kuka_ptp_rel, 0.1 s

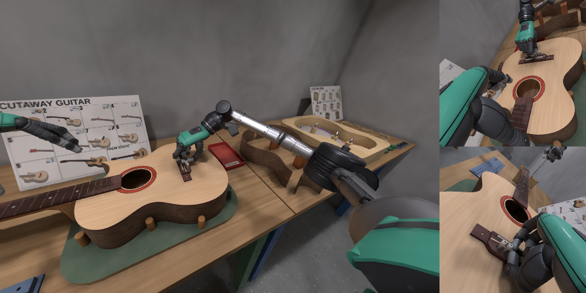R joints 79 47 -64 81 120 -74 -63, 543 -133 976, 0 25 -97, 0 97 25, 0, tips 17 39 106, 19 56 109, 7 44 64, -10 41 57, -21 41 52. L joints 66 51 -28 105 100 -83 -9, 484 154 1102, -6 -27 -96, -53 82 -20, 96, tips 15 12 123, 21 -106 124, 4 -106 125, -13 -107 122, -28 -104 102. Torso joints 231. Base. Camera 146 -42 1303, 74 -41 -54, -45 -89 6

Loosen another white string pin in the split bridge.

R: PTP_REL {A1 0.00, A2 -0.08, A3 -0.01, A4 -0.17, A5 0.01, A6 -0.05, A7 -0.08}
L: PTP_REL {A1 0.05, A2 -0.08, A3 -0.07, A4 -0.11, A5 -0.05, A6 -0.02, A7 -0.03}
